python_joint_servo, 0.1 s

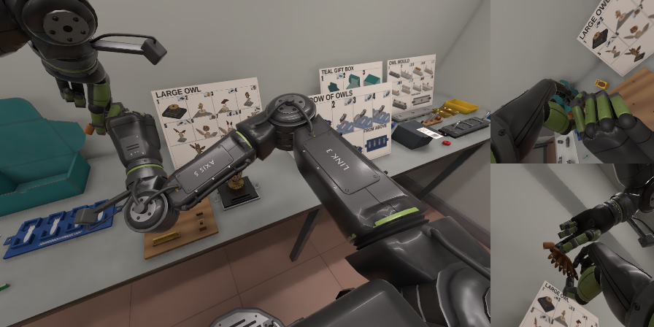R joints 98 5 -105 111 -17 -107 94, 519 72 299, 97 -2 -24, 24 10 96, 11, tips 18 28 107, 18 63 108, 6 45 63, -10 43 56, -22 41 51. L joints 124 24 -93 94 78 -101 61, 508 123 321, 1 32 -95, -100 -7 -4, 31, tips 15 -24 124, 24 -70 125, 6 -70 125, -10 -40 66, -21 -39 59. Torso joints 330. Base. Camera 100 -30 504, 68 -27 -68, -37 -93 0
right.servo_j([1.713, 0.090, -1.828, 1.943, -0.297, -1.865, 1.643])
right.gripper.move(0.011)
right.move_thumb(0.018, 0.028, 0.107)
right.move_index(0.018, 0.063, 0.108)
right.move_middle(0.006, 0.045, 0.063)
right.move_ring(-0.010, 0.043, 0.056)
right.move_little(-0.022, 0.041, 0.051)
left.servo_j([2.166, 0.425, -1.629, 1.632, 1.365, -1.765, 1.061])
left.gripper.move(0.031)
left.move_thumb(0.015, -0.024, 0.124)
left.move_index(0.024, -0.070, 0.125)
left.move_middle(0.006, -0.070, 0.125)
left.move_ring(-0.010, -0.040, 0.066)
left.move_little(-0.021, -0.039, 0.059)
torso.move(0.330)
base.move(0.000, 0.000, 0.000)

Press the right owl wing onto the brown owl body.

right.servo_j([1.713, 0.090, -1.828, 1.944, -0.298, -1.866, 1.643])
right.gripper.move(0.000)
right.move_thumb(0.018, 0.034, 0.104)
right.move_index(0.019, 0.058, 0.106)
right.move_little(-0.021, 0.041, 0.051)
left.servo_j([2.174, 0.433, -1.652, 1.643, 1.373, -1.745, 1.070])
left.move_middle(0.007, -0.070, 0.125)
left.move_little(-0.021, -0.040, 0.059)
